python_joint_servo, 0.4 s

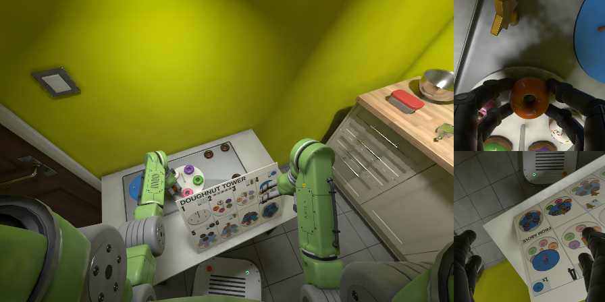R joints -5 -59 93 83 108 162 23, 349 -172 280, 0 0 -100, 0 100 0, 126, tips 18 -74 147, 18 74 147, -18 74 147, -18 -74 147. L joints 17 -21 70 30 151 94 8, 446 312 44, 0 0 -100, 60 80 0, 36, tips 19 26 146, 18 -25 146, -18 -26 146, -18 27 146. Torso joints 844. Base. Camera 104 7 880, 58 5 -81, 8 -100 0
right.servo_j([-0.095, -1.022, 1.622, 1.449, 1.884, 2.820, 0.409])
right.gripper.move(0.126)
right.move_thumb(0.018, -0.074, 0.147)
right.move_index(0.018, 0.074, 0.147)
right.move_middle(-0.018, 0.074, 0.147)
right.move_ring(-0.018, -0.074, 0.147)
left.servo_j([0.300, -0.373, 1.226, 0.527, 2.643, 1.648, 0.131])
left.gripper.move(0.036)
left.move_thumb(0.019, 0.026, 0.146)
left.move_index(0.018, -0.025, 0.146)
left.move_middle(-0.018, -0.026, 0.146)
left.move_ring(-0.018, 0.027, 0.146)
torso.move(0.844)
base.move(0.000, 0.000, 0.000)

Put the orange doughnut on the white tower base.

right.servo_j([-0.095, -1.023, 1.622, 1.451, 1.885, 2.820, 0.409])
left.servo_j([0.302, -0.350, 1.183, 0.519, 2.659, 1.610, 0.146])
left.gripper.move(0.021)
left.move_thumb(0.019, 0.024, 0.146)
left.move_index(0.018, -0.024, 0.146)
left.move_middle(-0.018, -0.024, 0.146)
left.move_ring(-0.018, 0.023, 0.146)
